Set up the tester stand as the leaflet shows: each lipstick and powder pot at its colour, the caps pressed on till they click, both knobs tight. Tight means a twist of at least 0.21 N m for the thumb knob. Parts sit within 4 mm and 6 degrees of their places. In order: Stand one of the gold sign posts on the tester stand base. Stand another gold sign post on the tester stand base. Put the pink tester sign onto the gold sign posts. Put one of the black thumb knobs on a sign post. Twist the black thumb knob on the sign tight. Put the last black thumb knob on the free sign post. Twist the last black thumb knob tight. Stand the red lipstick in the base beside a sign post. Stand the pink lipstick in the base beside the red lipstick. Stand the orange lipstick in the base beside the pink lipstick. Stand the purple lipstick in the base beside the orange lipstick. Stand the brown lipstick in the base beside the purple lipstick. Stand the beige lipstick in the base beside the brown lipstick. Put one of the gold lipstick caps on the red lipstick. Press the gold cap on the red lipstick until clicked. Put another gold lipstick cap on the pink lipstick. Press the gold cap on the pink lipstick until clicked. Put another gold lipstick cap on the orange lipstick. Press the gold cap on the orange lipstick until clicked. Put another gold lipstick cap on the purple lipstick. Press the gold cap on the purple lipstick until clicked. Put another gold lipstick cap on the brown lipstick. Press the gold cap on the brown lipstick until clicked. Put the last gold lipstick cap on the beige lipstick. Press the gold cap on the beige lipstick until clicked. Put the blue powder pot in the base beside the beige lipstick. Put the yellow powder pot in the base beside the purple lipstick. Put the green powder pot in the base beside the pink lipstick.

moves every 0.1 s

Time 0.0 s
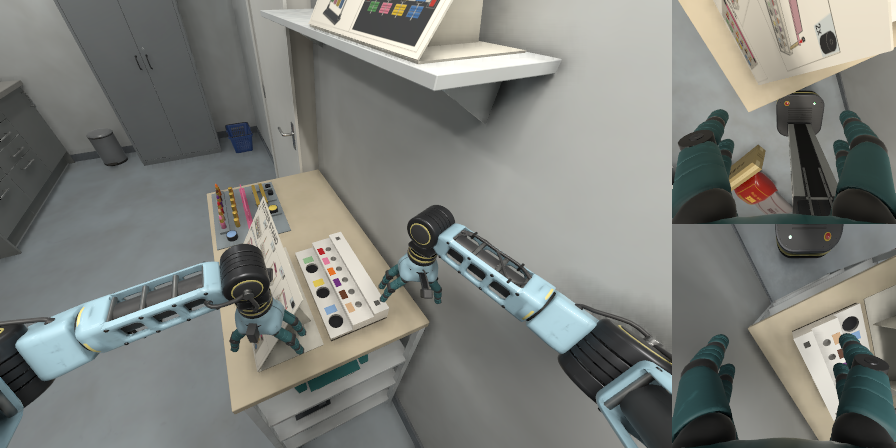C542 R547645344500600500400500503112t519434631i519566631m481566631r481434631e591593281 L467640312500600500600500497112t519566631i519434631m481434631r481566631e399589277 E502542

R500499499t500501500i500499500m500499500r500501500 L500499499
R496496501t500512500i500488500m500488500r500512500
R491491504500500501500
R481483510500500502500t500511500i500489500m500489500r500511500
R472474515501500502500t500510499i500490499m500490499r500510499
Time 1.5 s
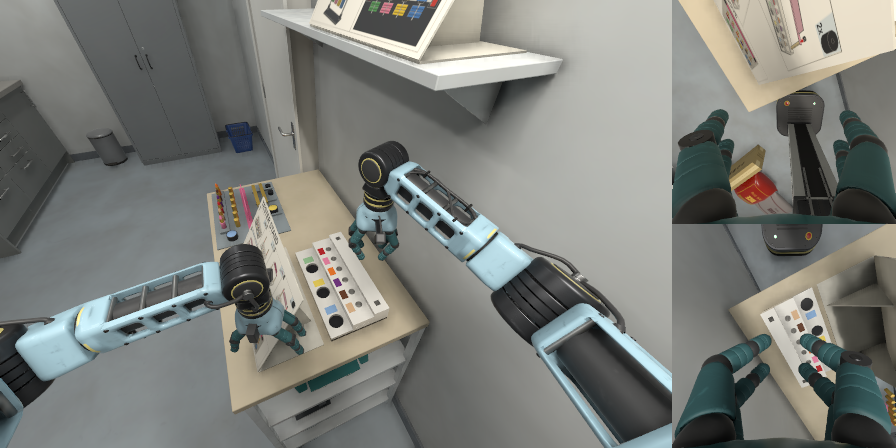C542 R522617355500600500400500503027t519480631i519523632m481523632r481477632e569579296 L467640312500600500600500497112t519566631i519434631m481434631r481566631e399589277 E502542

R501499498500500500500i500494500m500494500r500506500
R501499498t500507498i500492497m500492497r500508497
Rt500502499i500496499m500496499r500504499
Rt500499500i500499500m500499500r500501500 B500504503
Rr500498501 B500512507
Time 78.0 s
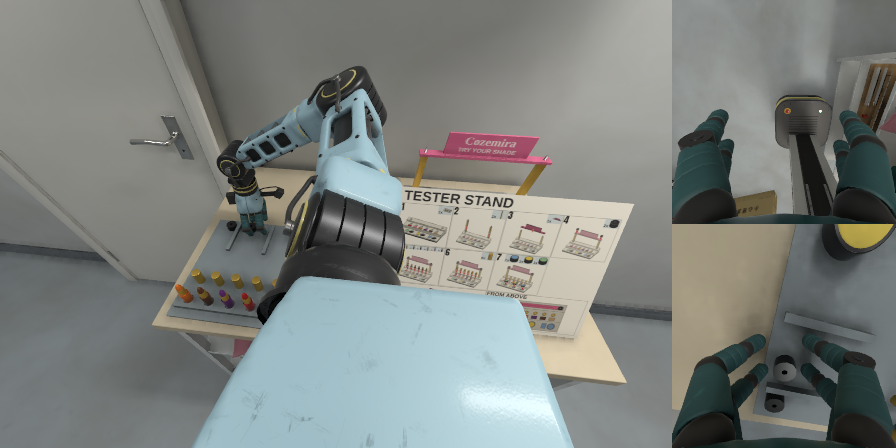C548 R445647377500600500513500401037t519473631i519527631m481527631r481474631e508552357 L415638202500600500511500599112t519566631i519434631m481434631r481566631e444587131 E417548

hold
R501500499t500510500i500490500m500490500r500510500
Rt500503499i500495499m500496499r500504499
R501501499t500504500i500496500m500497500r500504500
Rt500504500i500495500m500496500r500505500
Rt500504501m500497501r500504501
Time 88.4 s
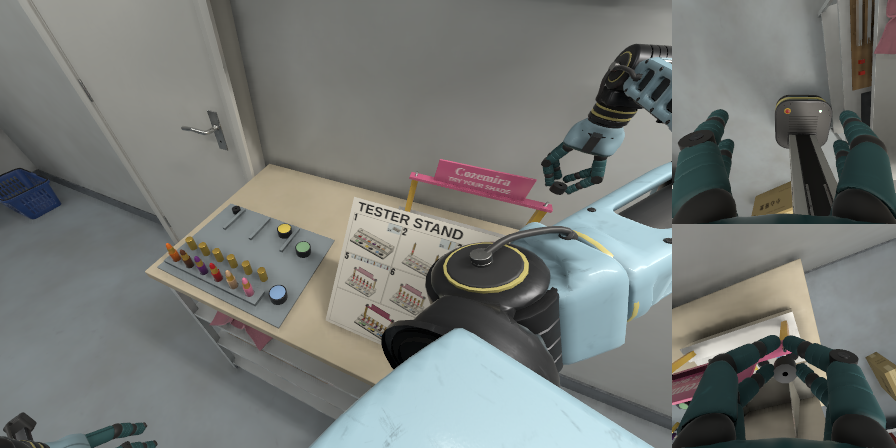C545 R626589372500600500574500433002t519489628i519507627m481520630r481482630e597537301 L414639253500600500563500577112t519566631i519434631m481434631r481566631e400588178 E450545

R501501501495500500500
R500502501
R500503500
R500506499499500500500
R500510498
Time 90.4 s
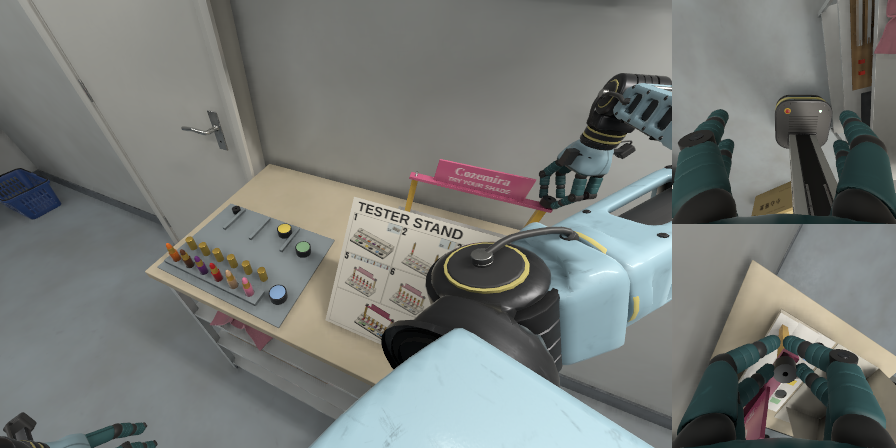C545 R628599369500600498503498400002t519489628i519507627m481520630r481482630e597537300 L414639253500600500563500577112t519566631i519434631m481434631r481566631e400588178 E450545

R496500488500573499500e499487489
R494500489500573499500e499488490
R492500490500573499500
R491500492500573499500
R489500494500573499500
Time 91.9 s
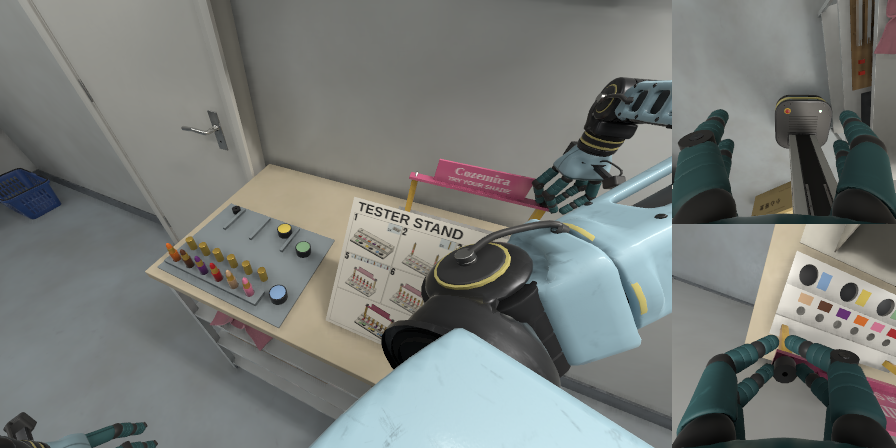C545 R623599364500600499400500504009t519486629i519511628m481520630r481481630e594526296 L414639253500600500563500577112t519566631i519434631m481434631r481566631e400588178 E450545

R507500500501453500500t500487503i500517504m500506501r500492501e508514496
R510499501500437500500i500513502m500507501r500492501
R510499503500431500500r500495501
R509499505500429500500t500498500m500502500
R507500507500429500500
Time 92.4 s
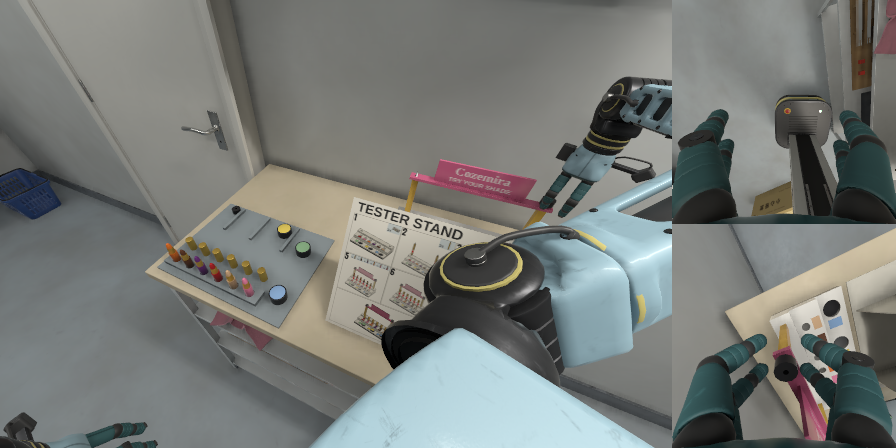C545 R626600366500600499434499425035t519474631i519526631m481526631r481474631e597533296 L414639253500600500563500577112t519566631i519434631m481434631r481566631e400588178 E450545

R505500508500429500500
R504500510501429500500
R501499510501428500500e502515509
R499499510501428500500
R496499509500428500500
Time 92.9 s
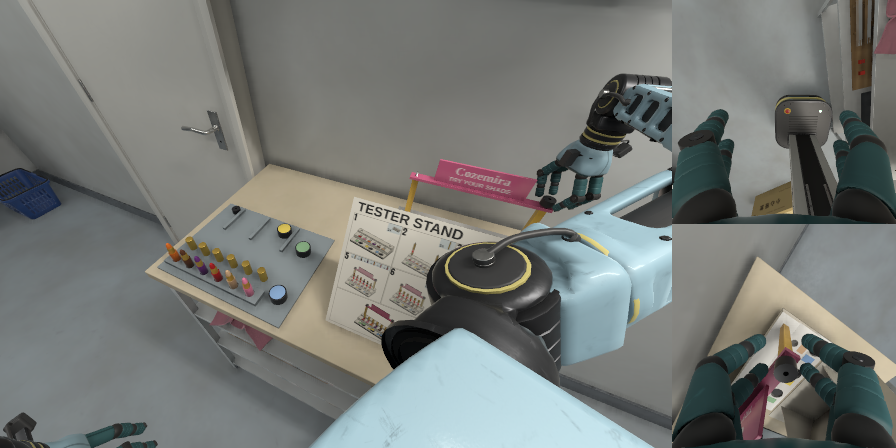C545 R627600370500600499529499404036t519474631i519526631m481526631r481474631e597538300 L414639253500600500563500577112t519566631i519434631m481434631r481566631e400588178 E450545

R496499508501433500500
R496499506500451500500
hold
R499499500
hold
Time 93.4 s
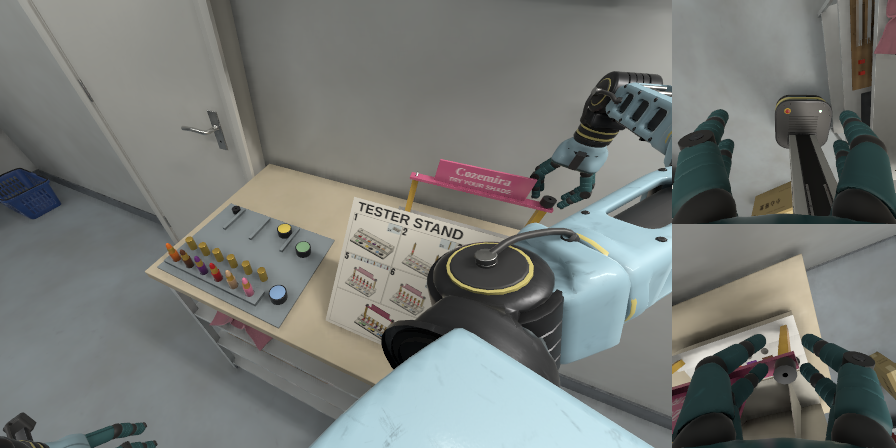C545 R626599372500600499573499432036t519474631i519526631m481526631r481474631e597540302 L414639253500600500563500577112t519566631i519434631m481434631r481566631e400588178 E450545

hold
hold
R499499497501500500500t500505500i500495500m500495500r500506500
R499499496502500500500
R499498496502503500500t500505500i500495500m500495500
R500498496501509500500t500505500i500495500m500495500r500506500
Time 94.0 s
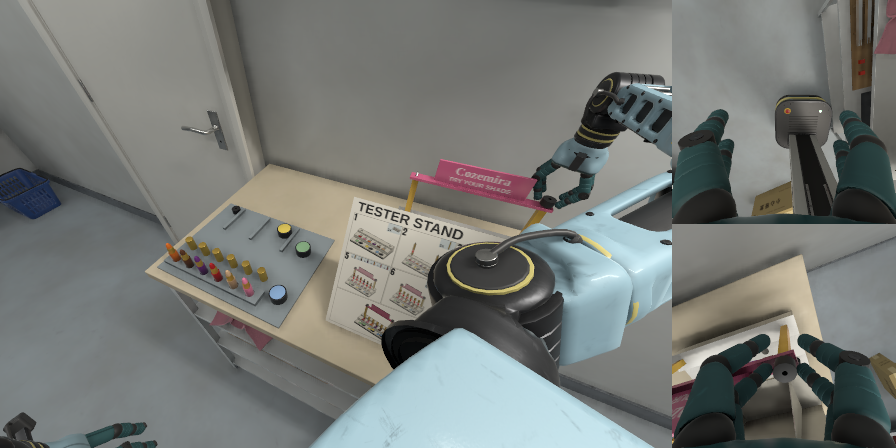C545 R626599372500600501573500431026t519479631i519521631m481522631r481479631e598540300 L414639253500600500563500577112t519566631i519434631m481434631r481566631e400588178 E450545

R502499495500527500500t500505500i500495500m500495500r500505500
R504500492500547501500i500495500m500495500e501497496
R505500490500562501500t500506498i500491497m500489497r500511496e501496495
R503500488500569501500t500512494i500480491m500478490r500522490e501494492
R501499487500571500500t500515493i500477488m500473487r500527487
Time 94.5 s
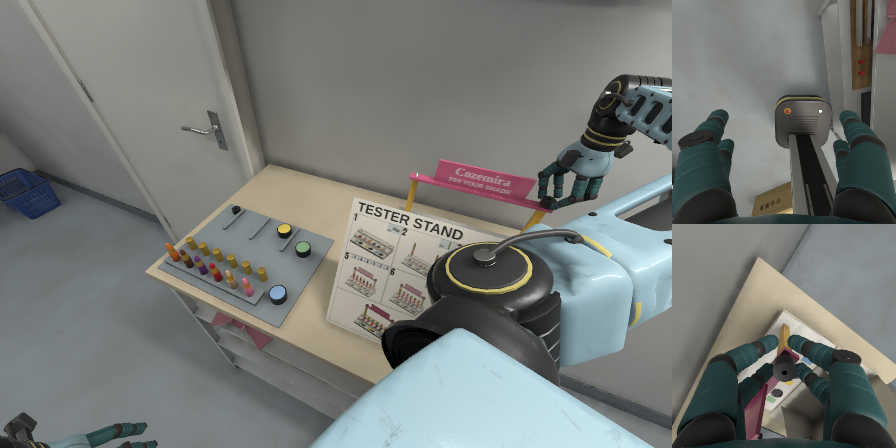C545 R627600369500600501510501400001t519490628i519507627m481519631r481482631e598538298 L414639253500600500563500577112t519566631i519434631m481434631r481566631e400588178 E450545

R498499487500571500500t500509496i500486493m500477490r500523490
R496499487500571500500t500502499i500497498m500480491r500520491
R494499488500571501500t500492504i500512506m500497500r500502500
R492499490500571501500i500512506e496486494
R491499492500571501500m500496500r500503500e495486496
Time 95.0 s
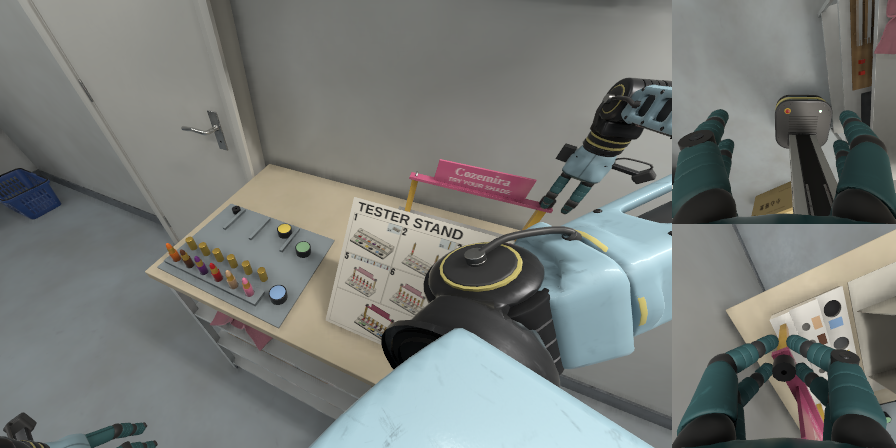C545 R625599365500600501421501439010t519486630i519512630m481520632r481480632e597532294 L414639253500600500563500577112t519566631i519434631m481434631r481566631e400588178 E450545

R490500494500571501500r500505499e494486498
R490500496500568501500m500494499r500506499e493485501
R492500497500549501500r500507499
R495500498500527501500m500493498
Rr500508498
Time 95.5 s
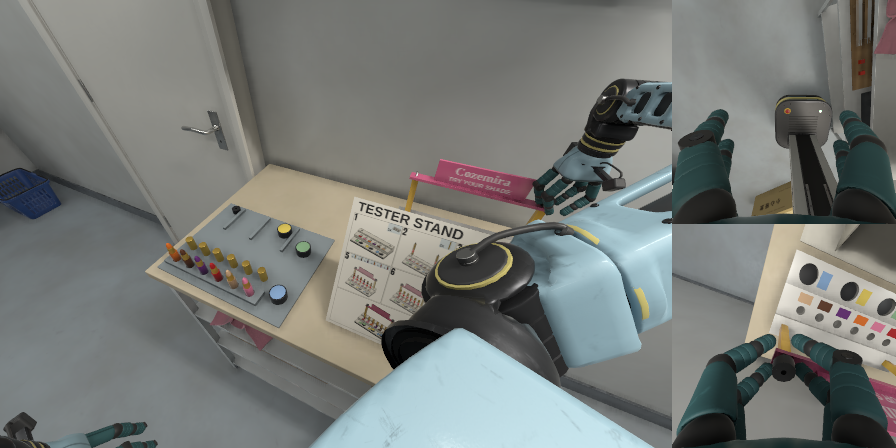C545 R622599364501600501400501506015t519484631i519515631m481519632r481480632e595526294 L414639253500600500563500577112t519566631i519434631m481434631r481566631e400588178 E450545

Rm500492498r500509497
hold
Rm500491498r500510497
R500499499499498500500t500490500i500511500m500502498r500499498
R501499500499496500500m500503498r500497498
R503499500499483500500i500509500m500504498r500496498
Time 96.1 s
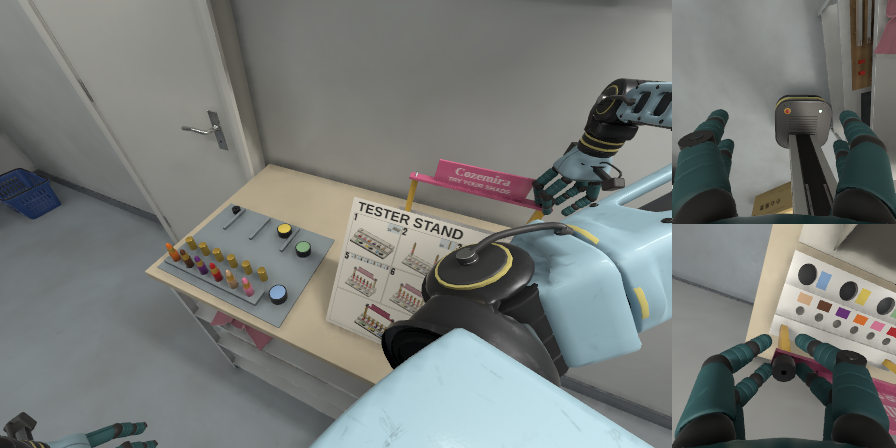C545 R622599364500600500400500508023t519480631i519519631m481520632r481480631e595526294 L414639253500600500563500577112t519566631i519434631m481434631r481566631e400588178 E450545

R506499500500462500500m500504499r500496499
R509498501500443500500m500504500r500496500
R510499502500433500500r500497501
R510499504500430500500m500502501
R508500507500429500500e506520506
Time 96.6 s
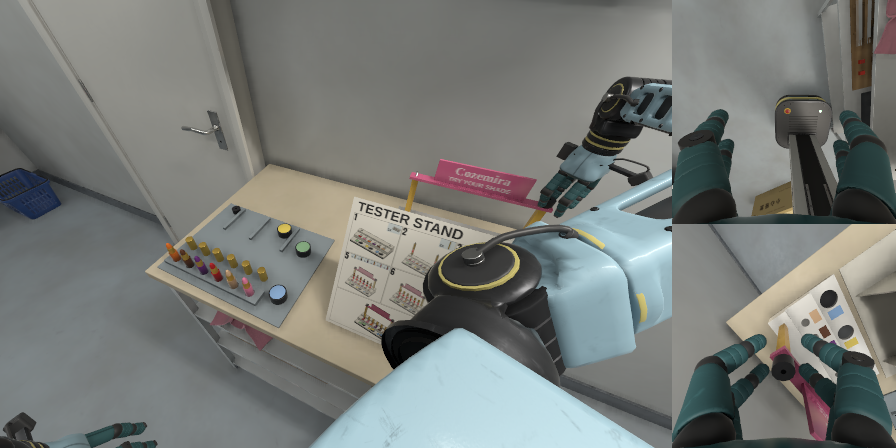C545 R625599365500600500415500447035t519474631i519526631m481525630r481475630e597531295 L414639253500600500563500577112t519566631i519434631m481434631r481566631e400588178 E450545

R507499509500428500500
R504499510500428500500
R502499510501428500500
R500500509501429500500
R498499509501429500500
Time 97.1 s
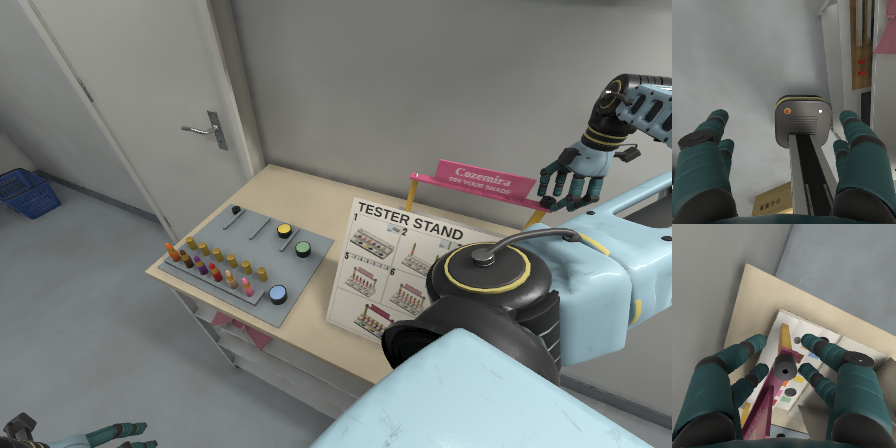C545 R627599369499600499511499401035t519474631i519526631m481526631r481474631e598538299 L414639253500600500563500577112t519566631i519434631m481434631r481566631e400588178 E450545

R496499509501429500500
R495499507501441500500
R496500504501462500500
hold
hold
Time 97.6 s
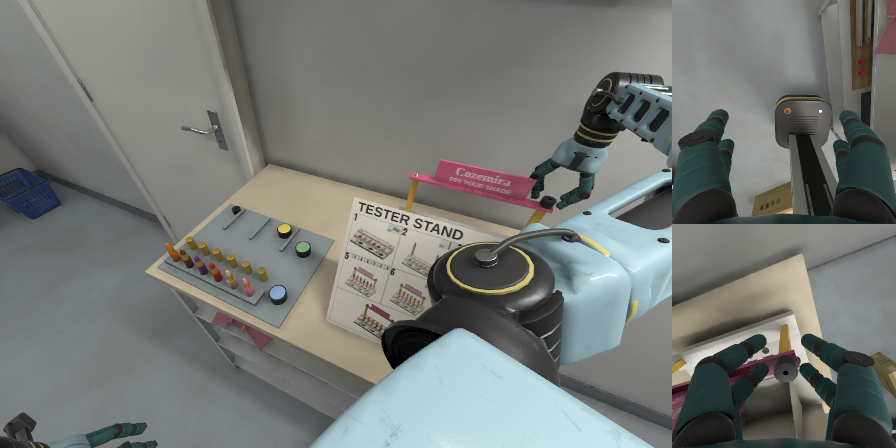C545 R626600372499600500574500433035t519474631i519526631m481526631r481474631e597540301 L414639253500600500563500577112t519566631i519434631m481434631r481566631e400588178 E450545

R500499498
hold
Rt500505500i500495500m500495500r500505500
R500499498500500499500t500510500
Rt500504500i500495500m500495500
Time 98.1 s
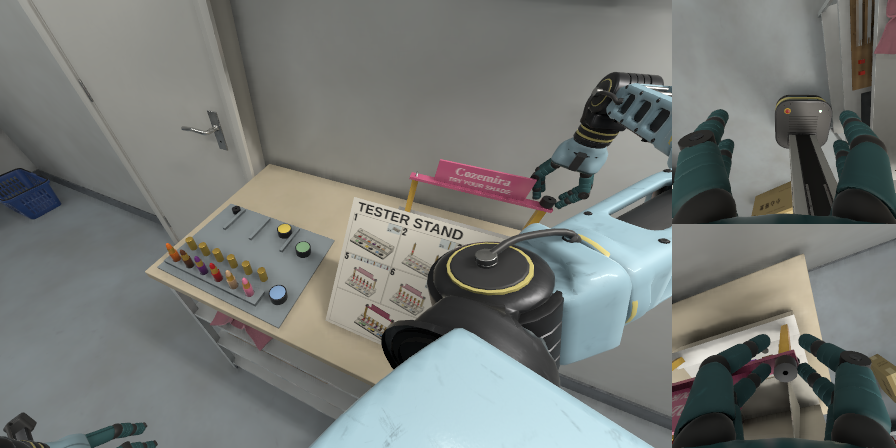C545 R626600372500600500575500434026t519480631i519522631m481522631r481478631e598540301 L414639253500600500563500577112t519566631i519434631m481434631r481566631e400588178 E450545

R501499497500503499500t500504500i500495500m500495500r500505500
R502499497500509500500t500503500i500495500m500495500r500505500
R503499495500528500500m500495500r500505500e501502497
R504499492500547500500t500506498i500490496m500489496r500510496e501498495
R504499490501562500500t500512494i500479490m500477489r500522490e501494493
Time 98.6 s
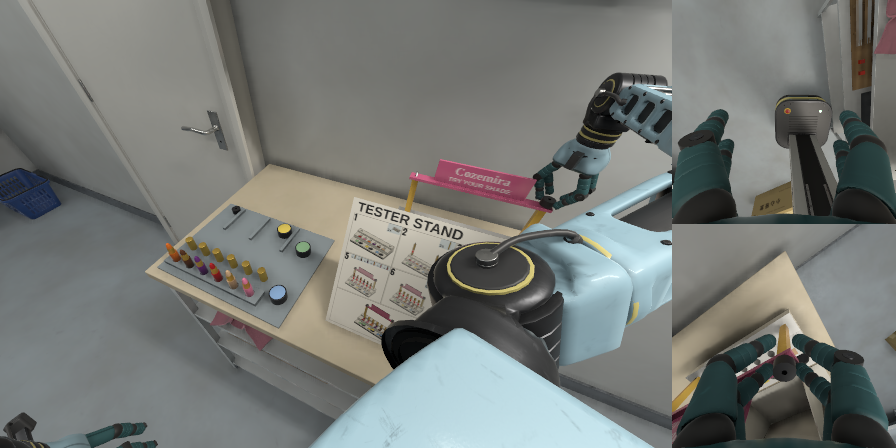C545 R627600371500600500548500413012t519486630i519514630m481519631r481481631e598540300 L414639253500600500563500577112t519566631i519434631m481434631r481566631e400588178 E450545

R503499488501569500500t500515493i500475487m500472486r500527487e501491492
R501499487501571500500t500509495i500484492m500476488r500523489
R499498487500572500500t500503499i500495498m500478491r500521491
R497498487500571500500t500501500i500497499m500481492r500519492
R494499489500571501500t500501500i500498500m500482493r500518493
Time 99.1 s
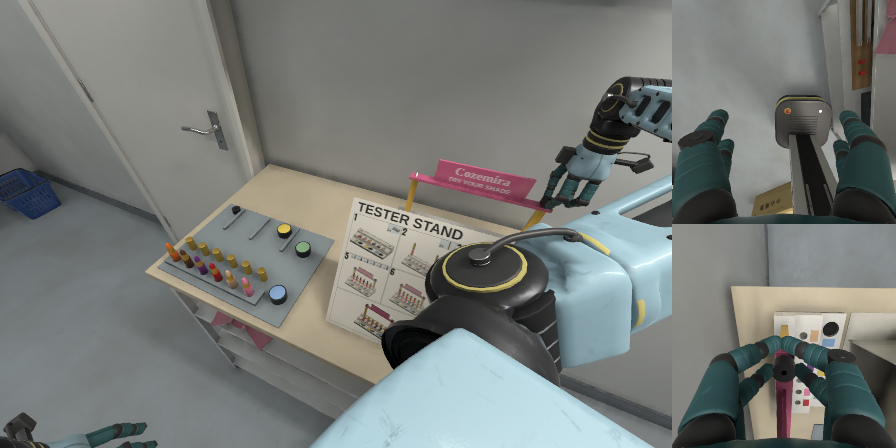C545 R627600366501600500452501412000t519491627i519504626m481518631r481482631e598535296 L413639253500600500563500577112t519566631i519434631m481434631r481566631e399588178 E450545

R492499490500571501500t500501500i500499499m500483493r500517493e496486494
R490499492500572501500t500501500i500499500m500484494r500515494e495486495
R490499493500572501500t500493503i500512505m500498500r500502500e494485497
R489499496500568500500m500497500r500503500e493485500
R492499497500549500500t500494503
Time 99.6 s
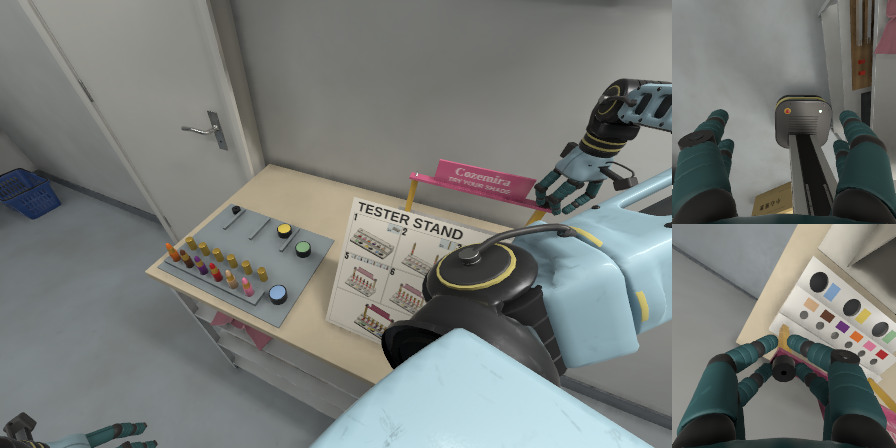C545 R623599364501600500400501493011t519485630i519513630m481519631r481480631e596528294 L414639253500600500563500577112t519566631i519434631m481434631r481566631e400588178 E450545

Rm500495500r500505500
Rr500506500
R500499499500502501500m500494499r500507499
Rr500508498
Rm500493498r500508498
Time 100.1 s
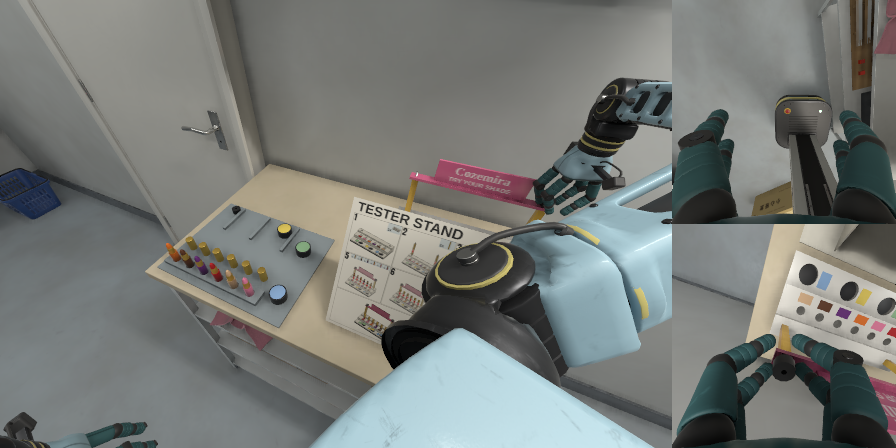C545 R623599364500600500400500507016t519484631i519516631m481519632r481481632e595527294 L414639253500600500563500577112t519566631i519434631m481434631r481566631e400588178 E450545

Rr500509498
R500500499500498500500t500490500i500510500m500503498r500498498
R500500499500496500500m500504498r500496498
R502500499500483500500m500505498r500495498
R505499500500462500500m500505499r500496499
R509499501500444500500m500504500r500496500
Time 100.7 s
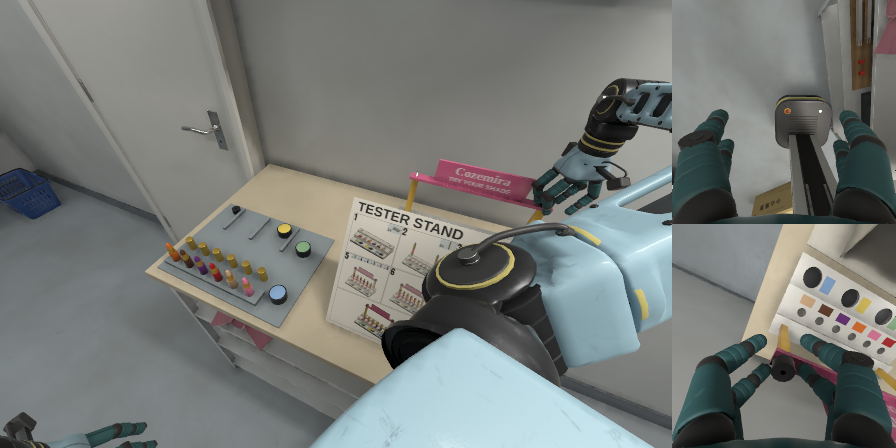C545 R623599364500600500400500491035t519474631i519525631m481523630r481477630e595528294 L414639253500600500563500577112t519566631i519434631m481434631r481566631e400588178 E450545

R510499503501433500500
R510500504500430500500m500501501
R508500506500429500500e505518506
R507499508500429499500e504518508
R504499510501428499500
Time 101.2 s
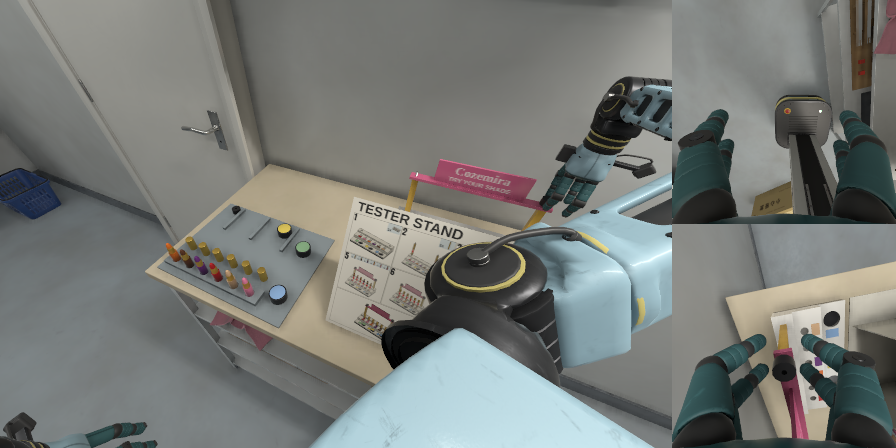C545 R627600366500600500443499418035t519474631i519526631m481526631r481474631e598535296 L414639253500600500563500577112t519566631i519434631m481434631r481566631e400588178 E450545

R502499510501428499500
R500499510501428500500
R498499509500429500500
R495499509500429500500
R495499507500441499500
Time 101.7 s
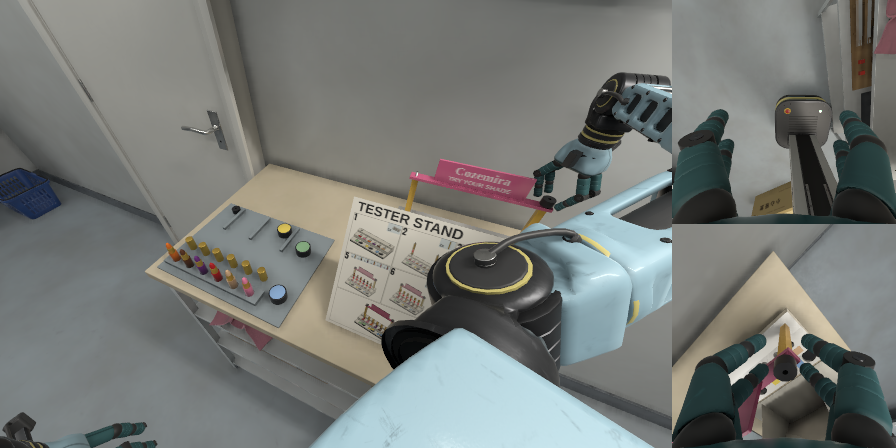C545 R627599371500600500550500413035t519474631i519526631m481526631r481474631e598539300 L414639253500600500563500577112t519566631i519434631m481434631r481566631e400588178 E450545

R496499504501462499500
R498499501501483500500
hold
hold
hold
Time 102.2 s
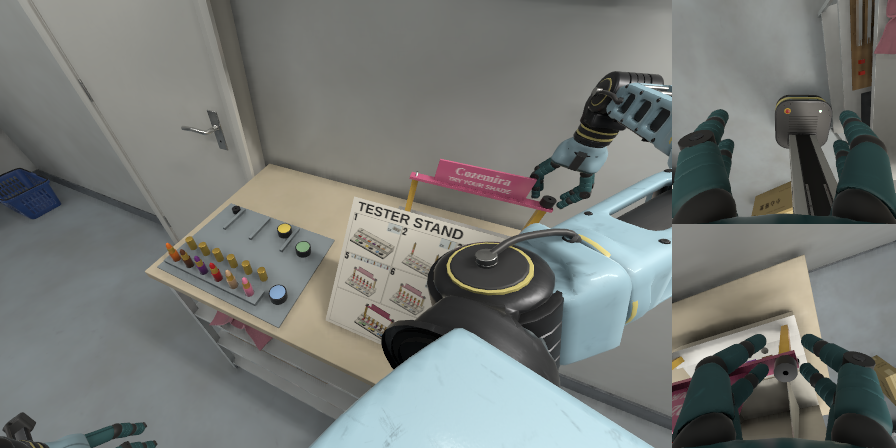C545 R626599372500600500575500434035t519474631i519526631m481526631r481474631e598540301 L414639253500600500563500577112t519566631i519434631m481434631r481566631e400588178 E450545

R500500498t500505500i500494500m500495500r500505500
R500499497i500490500r500510500
R501499497500503500500t500505500i500495500m500495500
R501499497500509500500t500505500i500495500m500495500r500504500
R503499495500528500500t500505500i500497500m500498500r500499500e501501498
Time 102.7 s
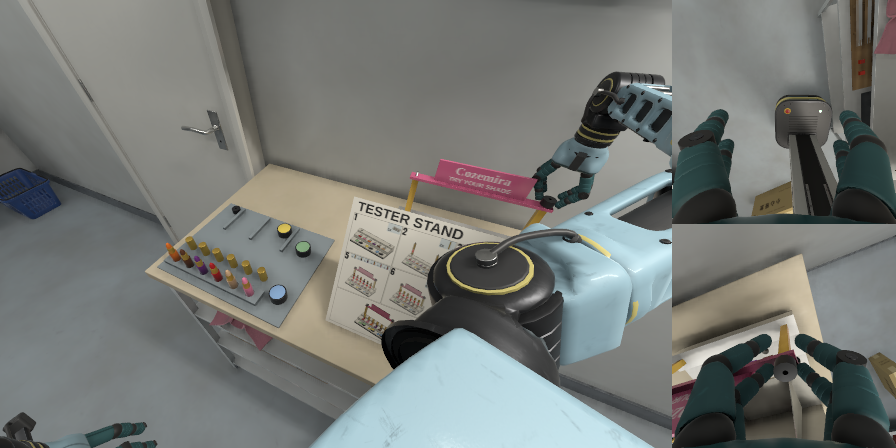C545 R626599372500600500571500430022t519481631i519519631m481521631r481481631e598540301 L414639253500600500563500577112t519566631i519434631m481434631r481566631e400588178 E450545

R504499492500547500500t500503499i500494498m500494498r500505498
R505499489500563500500t500510496i500482493m500481493r500519493
R503499487500569500500t500517492i500472486m500469485r500531485
R501499487500571500500t500517491i500474485m500468483r500532483
R499499487500571501500t500509495i500486492m500471485r500529485
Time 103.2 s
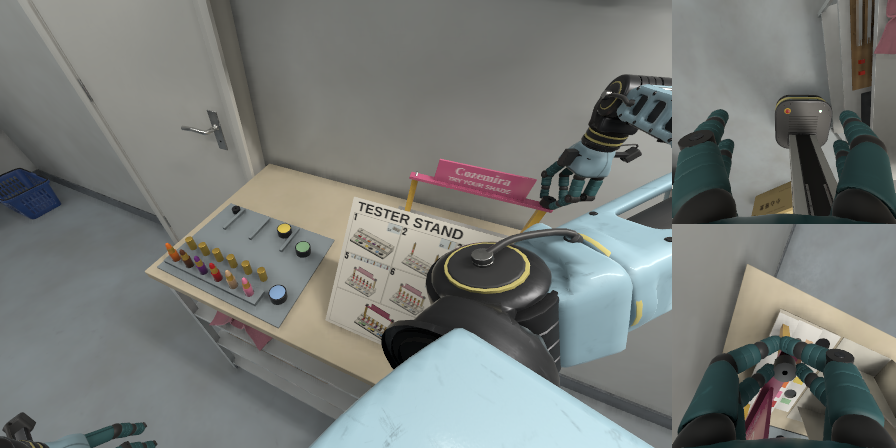C545 R627599368500600500491500400000t519491627i519502625m481519631r481483630e598537297 L413639253500600500563500577112t519566631i519434631m481434631r481566631e399588178 E450545

R497499487500572501500t500505498i500493496m500475488r500525488e499488491
R494499488500572501500t500503499i500495498m500477490r500523490e499488491
R492499490500572500500i500496498m500478490r500522490e498487494
R490499492499571501500t500503499m500479491r500521491e495485497
R489499494500571501500t500502499i500497498m500480491r500520491e494484498
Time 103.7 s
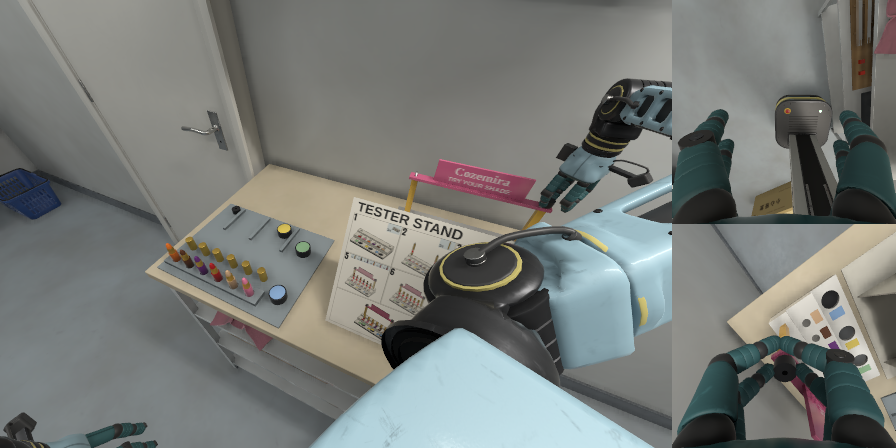C545 R625600364500600500410500455000t519490627i519503625m481519631r481483630e597531294 L414639253500600500563500577112t519566631i519434631m481434631r481566631e399588178 E450545

R489499495500568501500m500480492r500520492e493484500
R492499497500549500500i500498499m500481492r500519492e495490501
R496499498500527501500t500502499e497495502
Ri500497499e499499502
Rm500480492r500520492
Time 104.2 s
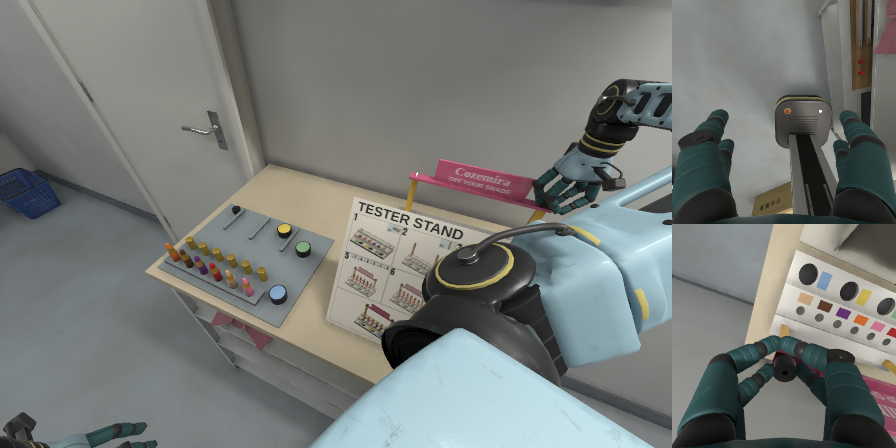C545 R622600364500600500400500507000t519490627i519503625m481519631r481483630e595527294 L414639253500600500563500577112t519566631i519434631m481434631r481566631e400588178 E450545

Ri500496498
R499499499500500500500t500503499
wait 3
Rt500502499i500497498
Rm500481492r500519492
Ri500498499
hold
R499499499i500497499
Rm500480492r500520492
hold
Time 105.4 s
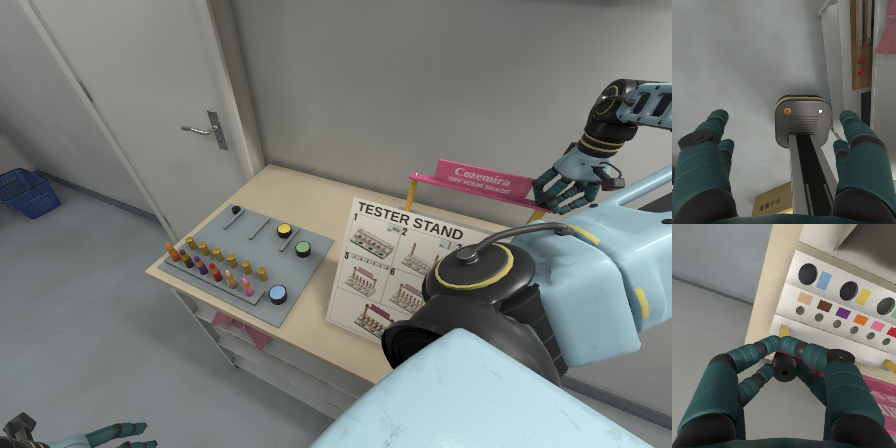C545 R622600364500600500400500507000t519490627i519503625m481519631r481483631e595527294 L414639253500600500563500577112t519566631i519434631m481434631r481566631e400588178 E450545

hold
R500499498500497500500t500501500i500499499m500482493r500517493
R501498498500491500500t500494502i500508503m500492497r500507497
R504498499500472500500t500487503i500519505m500503500r500496500
R507498500500453500500t500485503i500522505m500507500r500492500
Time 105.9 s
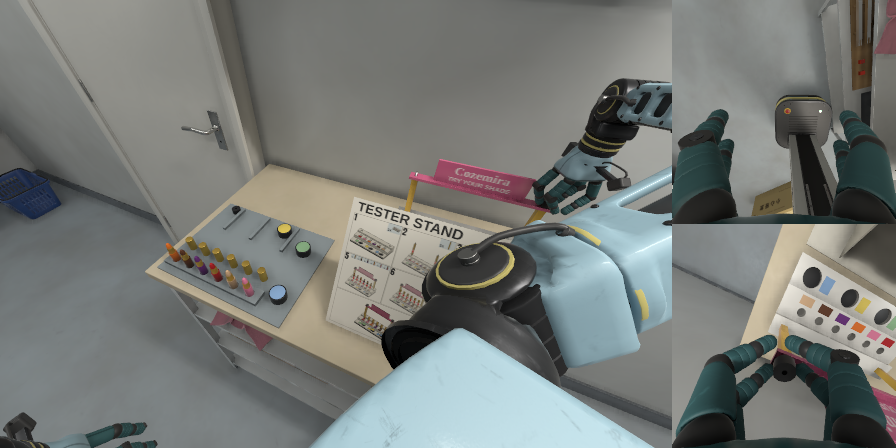C545 R623599364500600500400500491014t519482630i519513629m481520631r481480631e595527294 L414639253500600500563500577112t519566631i519434631m481434631r481566631e400588178 E450545

R510499502500437500500m500507500r500491500
R510499504500431500500e507519503
R509500506500429500500m500502500r500497500e506520505
R507500507500429500500
R506499508501429499500r500501500
